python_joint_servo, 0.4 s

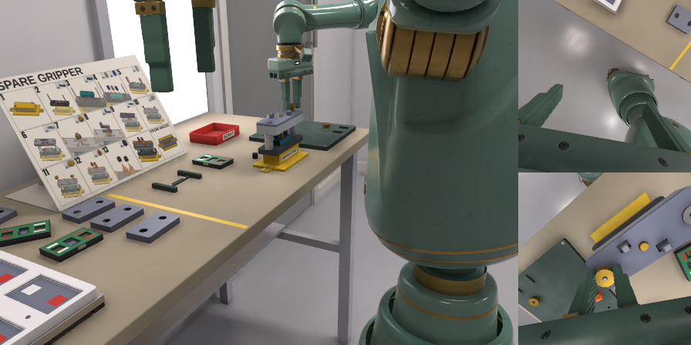R joints 76 84 -69 128 -128 109 48, 367 -369 124, -1 0 -100, 63 78 0, 23. L joints 16 131 11 125 162 -96 62, 338 335 323, 0 0 -100, 0 -100 0, 110. Torso joints 284. Base. Camera 118 826 400, 26 -90 -35, -96 -26 -4
right.servo_j([1.331, 1.463, -1.210, 2.235, -2.236, 1.902, 0.832])
right.gripper.move(0.023)
left.servo_j([0.279, 2.291, 0.188, 2.188, 2.835, -1.668, 1.080])
left.gripper.move(0.110)
torso.move(0.284)
base.move(0.000, 0.000, 0.000)

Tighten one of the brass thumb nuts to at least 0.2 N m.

right.servo_j([1.352, 1.464, -1.237, 2.222, -2.224, 1.880, 1.745])
right.gripper.move(0.013)
left.servo_j([0.273, 2.292, 0.190, 2.189, 2.831, -1.664, 1.081])
torso.move(0.285)
